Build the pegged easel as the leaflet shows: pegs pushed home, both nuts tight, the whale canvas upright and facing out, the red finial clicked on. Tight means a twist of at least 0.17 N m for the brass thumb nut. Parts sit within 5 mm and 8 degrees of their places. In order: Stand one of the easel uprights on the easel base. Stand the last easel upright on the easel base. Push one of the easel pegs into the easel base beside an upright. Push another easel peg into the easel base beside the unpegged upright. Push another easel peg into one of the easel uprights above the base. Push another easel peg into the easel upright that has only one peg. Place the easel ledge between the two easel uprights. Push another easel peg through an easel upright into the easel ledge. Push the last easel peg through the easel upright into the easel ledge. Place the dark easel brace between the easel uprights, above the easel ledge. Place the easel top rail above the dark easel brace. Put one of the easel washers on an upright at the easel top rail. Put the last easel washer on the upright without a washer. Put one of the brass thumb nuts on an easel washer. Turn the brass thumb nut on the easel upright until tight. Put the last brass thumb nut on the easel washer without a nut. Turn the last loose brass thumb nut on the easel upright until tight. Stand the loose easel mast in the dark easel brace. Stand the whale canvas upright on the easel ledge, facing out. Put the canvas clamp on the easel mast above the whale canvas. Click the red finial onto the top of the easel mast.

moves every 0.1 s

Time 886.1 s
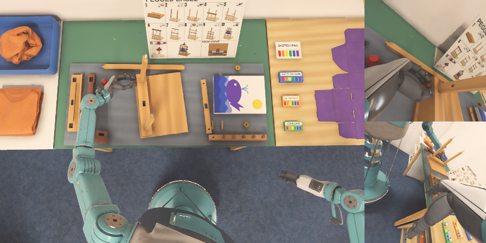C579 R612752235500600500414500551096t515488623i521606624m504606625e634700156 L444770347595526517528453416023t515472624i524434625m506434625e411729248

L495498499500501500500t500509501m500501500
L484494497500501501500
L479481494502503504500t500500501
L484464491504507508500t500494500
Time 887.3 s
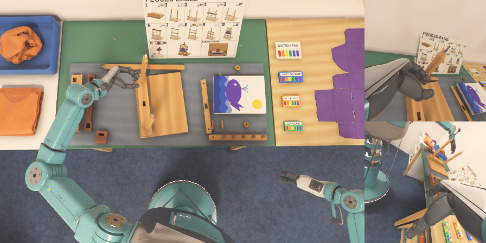C579 R612752235500600500414500551096t515488623i521606624m504606625e634700156 L456726332580559494510477403023t515472625i524435625m506435625e390705245

L541466478505510511500
L543471475505510511500
L546478473505510511500
L548484472506510511500
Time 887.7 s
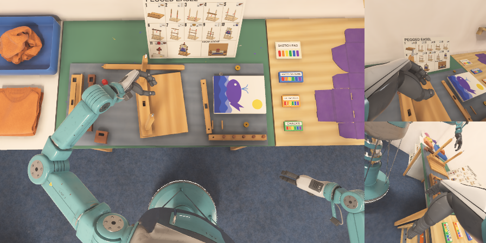C579 R612752235500600500414500551096t515488623i521606624m504606625e634700156 L472716322570571489501484401023t515472625i524435625m506435625e393702250

L549492472506511511500
L550500471505510511500
L550508471505510511500
L549514472505510511500
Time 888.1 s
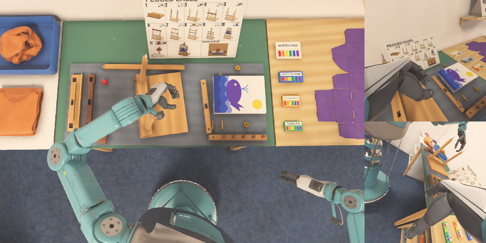C579 R612752235500600500414500551096t515488623i521606624m504606625e634700156 L494717309553584486487492401023t515472625i524435625m506435625e404707260

L547519474506510512500
L546524475506509512500
L545528476505509511500
L543531477505509511500
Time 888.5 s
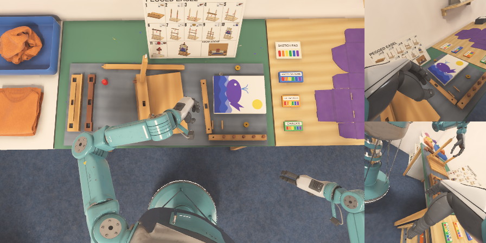C579 R612752235500600500414500551096t515488623i521606624m504606625e634700156 L513728298537592487475496403022t515472625i524435625m506435625e421713267

L542534479506509511500
L541536481506509511500
L540537482506509511500
L539539483506509511500e540510501
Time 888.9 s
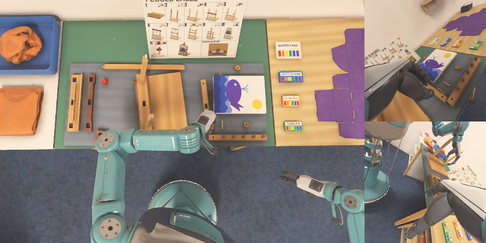C579 R612752235500600500414500551096t515488623i521606624m504606625e634700156 L529743290519598492463500407022t515472625i524435625m506435625e439719269

L538541483506509511500e540509499
L537542485506508511500e540509495
L533539488505507510500
R500500500 L525533491504506508500
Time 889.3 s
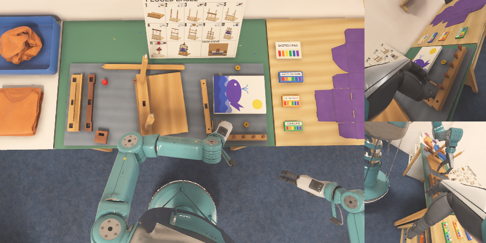C579 R612752235500600500414500551096t515488623i521606624m504606625e634700156 L542758285505600498454500411022t515472625i524435625m506435625e455723267

L515524494503504505500
L507511497
hold
L500500500
hold
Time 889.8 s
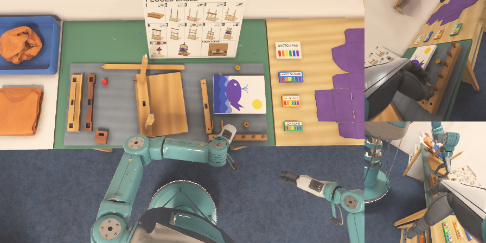C579 R612752235500600500414500551096t515488623i521606624m504606625e634700156 L546764284500600500451500413022t515472625i524435625m506435625e460724266

L499501501
L499506501499501500500
L499512501
L500516501
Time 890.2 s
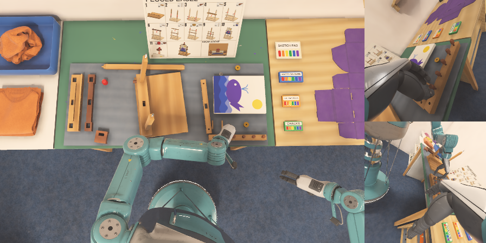C579 R612752235500600500414500551096t515488623i521606624m504606625e634700156 L545768284500600499450500413022t515472625i524435625m506435625e459725265

L500515501
L500509500
hold
hold
Lt500497500i500502500m500503500
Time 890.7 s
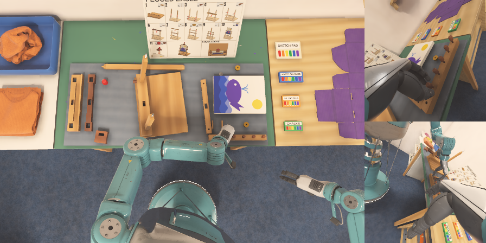C579 R612752235500600500414500551096t515488623i521606624m504606625e634700156 L545771284500600499450500413022t515472625i524435625m506435625e459727264

Lt500495500i500505500m500505500
Lt500495500
Lt500495500i500505500m500505500
Lt500495500i500505500m500505500
